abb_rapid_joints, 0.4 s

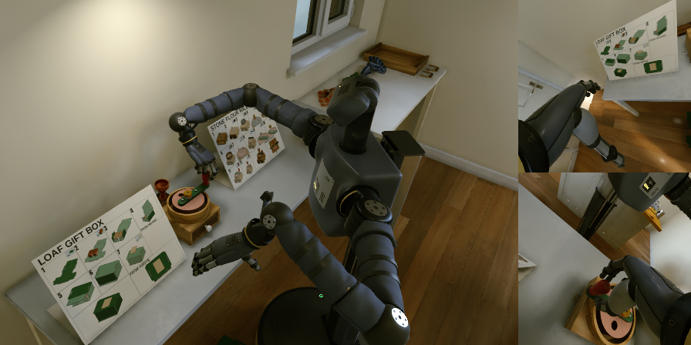R joints 96 54 -102 83 129 -96 -111, 470 -295 987, 0 0 -100, -75 66 0, 40, tips 13 19 124, 24 74 125, 6 75 125, -10 41 60, -21 39 54. L joints 99 76 -73 126 83 -82 41, 455 284 1137, 0 0 -100, -98 18 0, 96, tips 15 28 114, 21 -121 114, 4 -122 115, -13 -122 112, -29 -118 91. Torso joints 699. Base. Camera 545 942 1954, -18 -77 -61, -98 17 7
T_ROB_R: MoveAbsJ [95.9,54.5,-101.9,83.5,128.8,-96.5,-110.6], vmax, fine, tool0;
T_ROB_R: g_MoveTo 40.2;
T_ROB_R: Set_thumb [12.5,19.3,123.8];
T_ROB_R: Set_index [24.1,74.3,125.2];
T_ROB_R: Set_middle [5.6,74.6,125.4];
T_ROB_R: Set_ring [-9.8,40.8,60.0];
T_ROB_R: Set_little [-21.5,39.4,54.1];
T_ROB_L: MoveAbsJ [99.5,75.8,-72.7,126.0,83.5,-81.6,40.7], vmax, fine, tool0;
T_ROB_L: g_MoveTo 96.0;
T_ROB_L: Set_thumb [15.3,27.6,114.1];
T_ROB_L: Set_index [20.7,-121.4,114.2];
T_ROB_L: Set_middle [4.2,-121.7,115.4];
T_ROB_L: Set_ring [-12.8,-121.7,111.9];
T_ROB_L: Set_little [-28.6,-118.0,91.1];
Set_torso [699.3];
Set_base [0.0,0.0,0.0];

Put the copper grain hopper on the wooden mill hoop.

T_ROB_R: MoveAbsJ [97.0,54.6,-101.0,83.6,129.4,-98.0,-109.5], vmax, fine, tool0;
T_ROB_R: g_MoveTo 40.6;
T_ROB_R: Set_thumb [14.3,18.9,123.8];
T_ROB_R: Set_index [23.9,75.0,125.2];
T_ROB_R: Set_middle [6.6,74.3,125.2];
T_ROB_R: Set_ring [-9.8,40.6,63.4];
T_ROB_R: Set_little [-21.4,39.0,57.5];
T_ROB_L: MoveAbsJ [99.5,75.9,-72.7,126.0,83.5,-81.6,40.7], vmax, fine, tool0;
T_ROB_L: Set_thumb [15.2,27.4,114.2];
T_ROB_L: Set_index [21.0,-121.6,114.1];
T_ROB_L: Set_middle [4.2,-121.6,115.4];
T_ROB_L: Set_ring [-12.9,-121.9,111.8];
T_ROB_L: Set_little [-28.5,-118.1,91.9];
